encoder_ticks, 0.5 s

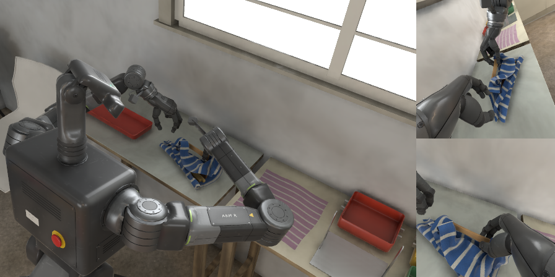R joints 82 43 -73 114 53 -70 82, 527 -77 843, -4 39 -92, 100 -5 -6, 5, tips 15 39 124, 24 60 125, 6 57 125, -10 42 56, -22 42 51. L joints 70 36 -43 103 78 -82 -8, 521 104 886, 0 -6 -100, -48 87 -5, 35, tips 15 -22 125, 24 -72 126, 6 -72 125, -10 -41 65, -22 -39 59. Torso joints 179. Base. Camera -319 -608 1757, 65 41 -64, 58 -81 7
2982,2539,1216,3350,2654,1248,2982,5,15,39,124,24,60,125,6,57,125,-10,42,56,-22,42,51,2842,2462,1561,3220,2934,1120,1956,35,15,-22,125,24,-72,126,6,-72,125,-10,-41,65,-22,-39,59,179,0,0,2048

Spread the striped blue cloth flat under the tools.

2982,2539,1216,3351,2654,1248,2982,0,16,52,120,23,55,123,6,51,123,-11,42,56,-21,42,51,2880,2374,1544,3115,3037,1076,1729,36,15,-22,125,24,-72,126,6,-73,125,-10,-41,65,-22,-39,59,179,0,0,2048
